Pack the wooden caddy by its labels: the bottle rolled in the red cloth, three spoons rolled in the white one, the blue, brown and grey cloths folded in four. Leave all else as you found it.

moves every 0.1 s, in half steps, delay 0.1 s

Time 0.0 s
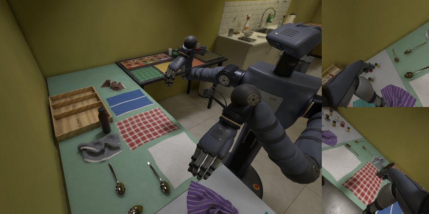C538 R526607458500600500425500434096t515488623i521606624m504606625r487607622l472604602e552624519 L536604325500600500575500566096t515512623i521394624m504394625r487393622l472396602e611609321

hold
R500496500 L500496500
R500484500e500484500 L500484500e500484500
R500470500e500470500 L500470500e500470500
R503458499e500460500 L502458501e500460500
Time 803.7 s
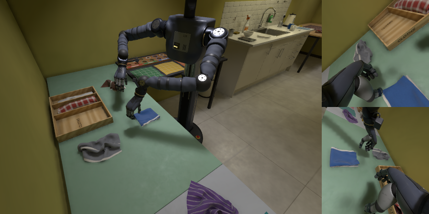C538 R437642498500600500488500401080t515499624i521594625m504594625r487595621l473594607e427582601 L465655440513599508583485554034t515478624i521429625m504429625r487428622l472427609e558596431

L505494496498502504500
hold
hold
R513504493500504500500 L505496496499502502500
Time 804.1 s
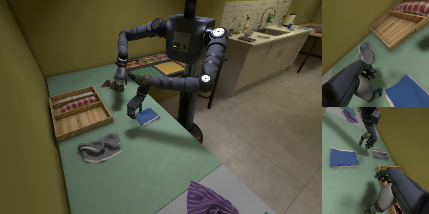C538 R437642499500600500487500401080t515499624i521594625m504594625r487595621l473594607e427582601 L465654439512599507583486554034t515478624i521429625m504429625r487428622l472427609e559596431

R528508485500510500500 L510492489498506504500
R544514476500518500500 L516488482498510504500
R554518470500522500500 L521482477499514506500
R558518467500524500500 L522480475498516508500
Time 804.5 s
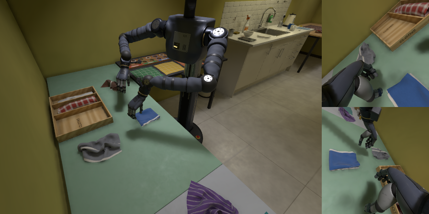C538 R444644495501600500478500403080t515499624i521594625m504594625r487595621l473594607e428591595 L467652436509599505587489549034t515478624i521429625m504429625r487428622l472427609e565594428

R558520467500526500500 L525480474496514507500e540482480
R558522467499524502500 L525480474496514507500
R556522466501524503500e529564436 L526480475498516508500
R556524466502524501500e532560433 L526480475499514506500
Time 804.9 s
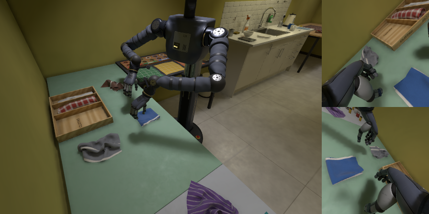C538 R457649487500600499460500408080t515499624i521594625m504594625r487595621l473594607e434607582 L472648430504600502592496539034t515478624i521429625m504429625r487428622l472427609e574591424

R554524465500524500500 L527480474497514505500
R553526467500524500500 L529480475497516505500
R552526466503526499500 L529478475497516505500
R552528466504526497500 L529478475497516505500
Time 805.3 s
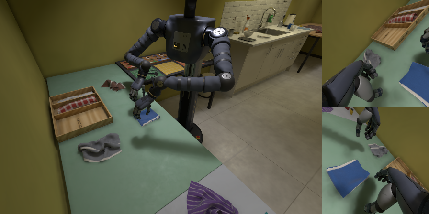C538 R469654480501600500443500418080t515499624i521594625m504594625r487595621l473594607e444619568 L479643425499600500596501528034t515478624i521429625m504429625r487428622l472427609e583587422

R552530466501526498500 L532478474495516504500
R550532465501526498500 L535478476495518504500
R550532465504524497500e555528443 L534478477498518504500
R545530469503522499500 L532480478498514504500
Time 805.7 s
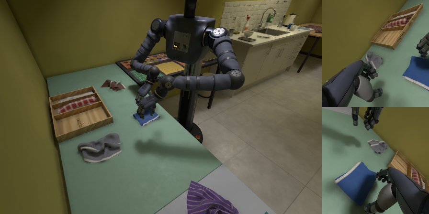C538 R480661472503600502427503431080t515499624i521594625m504594625r487595621l473594607e457628555 L486638419496600497599505514034t515478624i521429625m504429625r487428622l472427609e593583420

R536526474501520498500 L529482479498512504500
R528522481501514498500 L522486484499510502500
R518514487500510500500 L514490491499508502500
R508506493500506500500 L506496497
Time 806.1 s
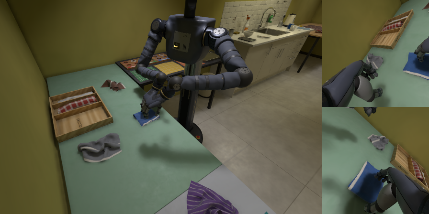C538 R488667466504600502419505442080t515499624i521594625m504594625r487595621l473594607e465631548 L491634415493600496600508505034t515478624i521429625m504429625r487428622l472427609e598581420

hold
hold
hold
hold
hold
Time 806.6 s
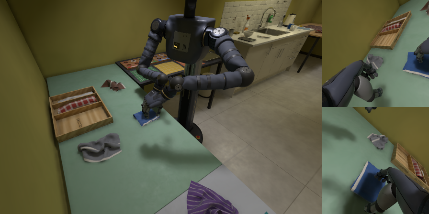C538 R488667466504600502418505443080t515499624i521594625m504594625r487595621l473594607e466631548 L492634415493600496600508505034t515478624i521429625m504429625r487428622l472427609e599581420

L502500501
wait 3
Rt500499500i500491501m499492500r500491500l496501500
Ri501491501m499494501r498491500l497496502
Ri503496501m498496502r497495502l497495502
Ri502496501m499496502r497496502l498495502
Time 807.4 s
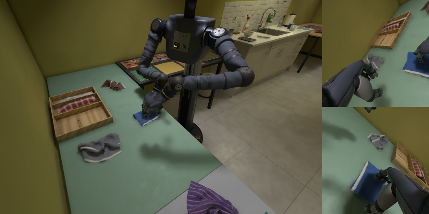C538 R488667466504600502418505443074t515498624i522587627m503588626r486587622l469591609e466631548 L492634415493600496600508505034t515478624i521429625m504429625r487428622l472427609e599581420

Ri501496501m499496502r498496502l498497501
Rm500496502r500494501
Ri500495501m500495501r501494501
Ri500495500m500494500r501493500l500499500
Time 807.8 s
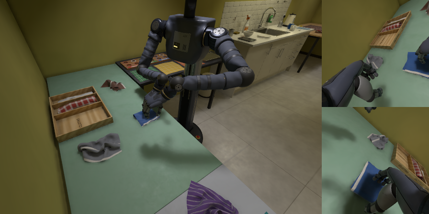C538 R488667466504600502418505443070t515498624i523583628m502584629r484582624l467588610e466631548 L492634415493600496600508505034t515478624i521429625m504429625r487428622l472427609e599581420

Ri499494500m500493500r501493500l500498500
Ri499493500m501494500r501493500l501498500
Rm501494500r501494500l502496501
Ri500494500m501494500r501494500l502495501
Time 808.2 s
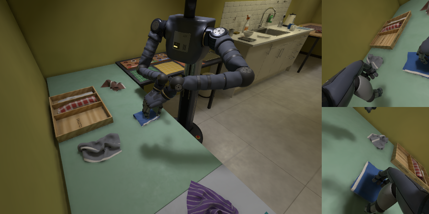C538 R488667466504600502418505443062t515498624i522575628m503576629r485573624l468585610e466631548 L492634415493600496600508505034t515478624i521429625m504429625r487428622l472427609e599581420

Ri500494500m500494500r501494499
R500504500i500494499m500493499r500494499
R500508500i499493499m500493499r500494499l500499500
R500512500i499493499m500493499r500494500l500499500
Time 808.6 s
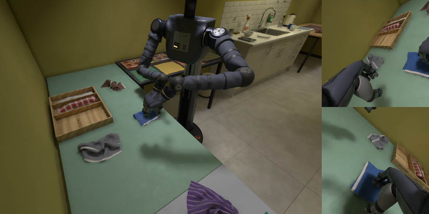C538 R488668466504600503418505443053t515498624i522566627m503567628r486565623l470581611e466631548 L492634415493600496600508505034t515478624i521429625m504429625r487428622l472427609e599581420

R500514500m500493499r501495499l500499500
R500514500i500494499m500493498r501494499l501498500
R499514502i500494499m501493498r501495499
R499516502i500495499
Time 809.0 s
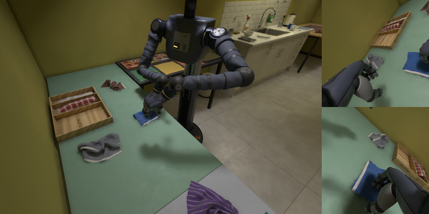C538 R488671466504600503418505443046t515498624i522560626m503559626r487559622l470579611e466631549 L492634415493600496600508505034t515478624i521429625m504429625r487428622l472427609e599581420

R500516500l500499500
R500514500l500499500
R500510500501500498500l500499500
R500508500l500499500
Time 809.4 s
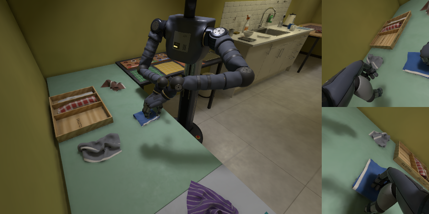C538 R488674466505600503418506443043t515498624i521556626m504555625r487556622l470577611e467632550 L492634415493600496600508505034t515478624i521429625m504429625r487428622l472427609e599581420

R500506500
Rl501499500
hold
hold
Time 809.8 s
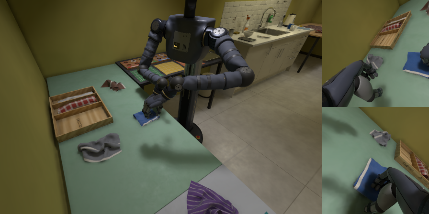C538 R488675466505600503418506443043t515498624i521556626m504555625r487556622l471576611e467632550 L492634415493600496600508505034t515478624i521429625m504429625r487428622l472427609e599581420

R500500500l500499500
R500502500
R500504500
hold
R500504500
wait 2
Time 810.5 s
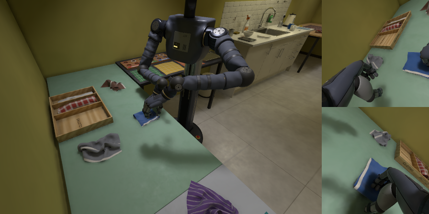C538 R488675466505600503418505443042t515498624i521555625m504555625r487556622l471576611e467632550 L492634415493600496600508505034t515478624i521429625m504429625r487428622l472427609e599581420

R502504501
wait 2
R504504502
R508504506500500500500
R515504510499500502500
R521504516
R525504517501500503500
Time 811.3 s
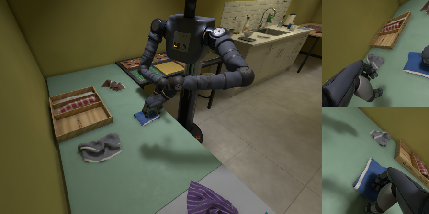C538 R490675467504600502418504443042t515498624i521556625m504555625r487556622l471576611e468633551 L492634415493600496600508505034t515478624i521429625m504429625r487428622l472427609e599581420

R525504517
R523506517499500502500
R521506516
R521504516499500502500
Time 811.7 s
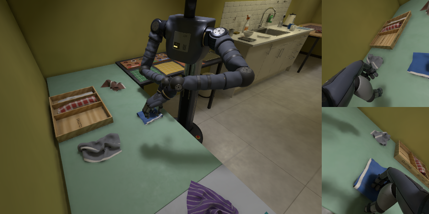C538 R495675470502600501418502443042t515498624i521556625m504555625r487556622l471576611e471634552 L492634415493600496600508505034t515478624i521429625m504429625r487428622l472427609e599581420

R521506516
R520506513501500503500
R520506513
R519506515499498502500
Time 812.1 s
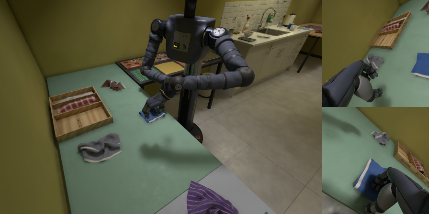C538 R500676473500600500418500443042t515498624i521556625m504555625r487556622l471576611e473635553 L492634415493600496600508505034t515478624i521429625m504429625r487428622l472427609e599581420

R518506514
R516504513
R517504511501500503500
R515506510
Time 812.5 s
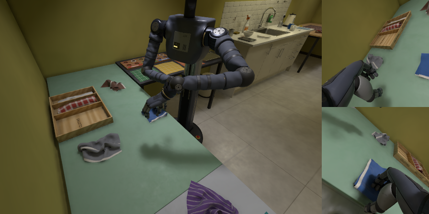C538 R503676476498600499418498443042t515498624i521556626m504555625r487556622l471576611e475636554 L492634415493600496600508505034t515478624i521429625m504429625r487428622l472427609e599581420

R513506509499500502500
R511506510
R511506510
R511506508497500505500
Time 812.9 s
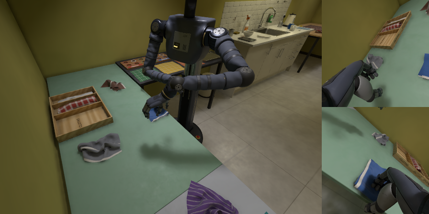C538 R506676477498600498418497443042t515498624i521556626m504555625r487556622l471576611e477637555 L492634415493600496600508505034t515478624i521429625m504429625r487428622l472427609e599581420

R511506508493500514500
R511506510491500518500
R509506509490500520500
R510508507488500519500
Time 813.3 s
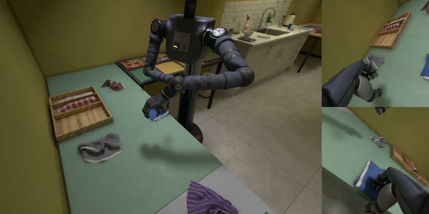C538 R507676478487599492419485444043t515498624i521556626m504555625r487556622l471576611e479637556 L492634415493600496600508505034t515478624i521429625m504429625r487428622l472427609e599581420

R510506507488500519500
R510506507488500519500
R508506506487500520500
R508506506487500520500
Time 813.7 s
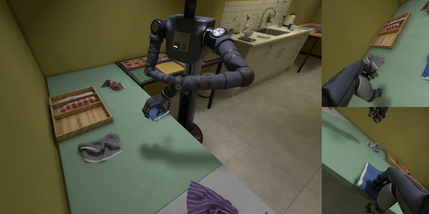C538 R508676479473595483422468446043t515498624i521556626m504556625r487556622l471576611e482638556 L492634415493600496600508505034t515478624i521429625m504429625r487428622l472427609e599581420

R509506505488500519500
R508506506488500519500
R508506506488500519500
R508506506488500519500
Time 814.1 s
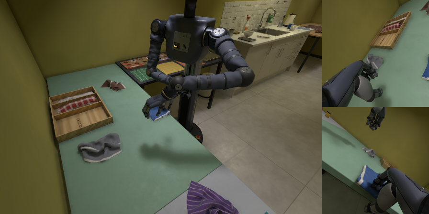C538 R509677480459587474428452450043t515498624i521556626m504556625r487556622l471576611e485639555 L492634415493600496600508505034t515478624i521429625m504429625r487428622l472427609e599581420

R508504506487500520500
R508504506487500520500
R509506505488500519500
R509504505489500517500
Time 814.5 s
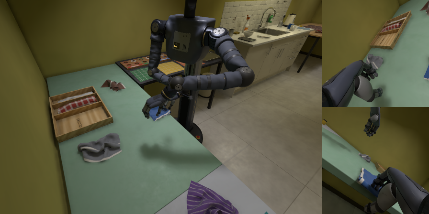C538 R511677481447577466437437455043t515498624i521556626m504556625r487556622l471576611e489639555 L492634415493600496600508505034t515478624i521429625m504429625r487428622l472427609e599581420

R506504505489500517500
R504504505493500514500
R504504502495500509500
R502502501497500505500
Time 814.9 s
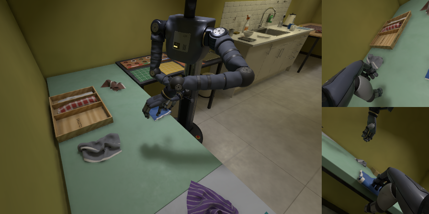C538 R512678481438568461445427460043t515498624i521556626m504556625r487556622l471576611e492639554 L492634415493600496600508505034t515478624i521429625m504429625r487428622l472427609e599581420

hold
hold
hold
Rt502516501
Rt502520501
